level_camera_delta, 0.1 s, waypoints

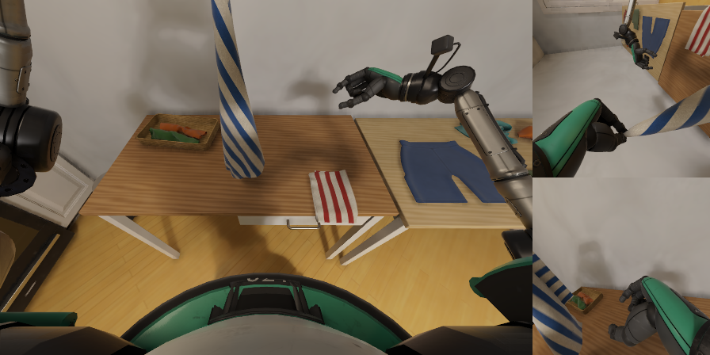R 205 256 472, -83 56 3, -9 -18 98, 28, tips 15 17 124, 15 76 126, 6 44 75, -10 40 66, -22 39 60. L -81 16 454, -5 55 84, -100 1 -7, 0, tips 10 -44 124, 18 -50 125, 6 -45 63, -10 -43 56, -22 -42 51. Base. Head 0 52. Camera 1437, 0 80 60, 100 0 0

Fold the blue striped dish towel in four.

R500500499500500500501t500500500i500500500m500500500r500500500l500501499 L506500494501522500500t506482493i502518492m500500500r500500500l500500500 B500500500 E505497
